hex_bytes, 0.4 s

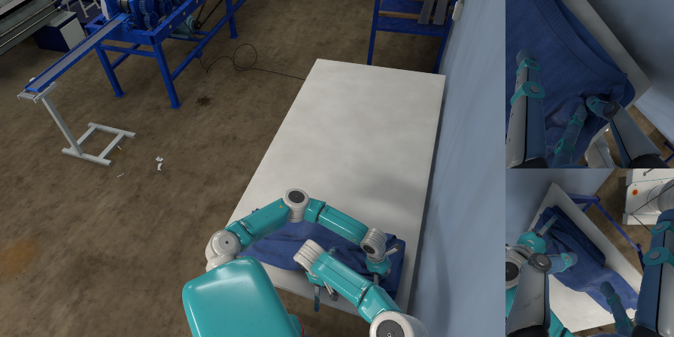R 107 1108 529, 24 96 15, -89 16 43, 45, tips 0 -29 123, 93 0 111, 0 29 123, -96 0 109. L 327 1332 642, 22 97 -10, 89 -24 -38, 0, tips 0 4 125, 83 0 119, 0 -10 125, -76 0 122. Base. Camera 1425, -8 74 67, 99 11 0

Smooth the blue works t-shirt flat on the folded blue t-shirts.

800800800800800800A4280080080080080080080080080080080080081080981B800800800FFF80089F8398328007DE80076B8497AC8007CC800800800
